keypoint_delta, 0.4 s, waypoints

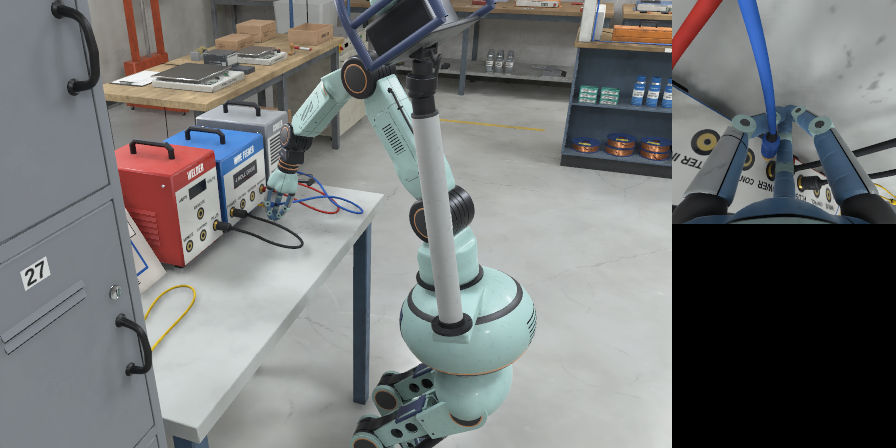R -193 803 1680, -30 95 1, -4 0 -100, 0, tips 0 -5 147, 5 4 149, -5 4 149. Base. Camera 1696, -1 45 89, 100 1 0

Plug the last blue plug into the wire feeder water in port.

R502514495501501521502501473t500518489i474484480m525484480 B500500500
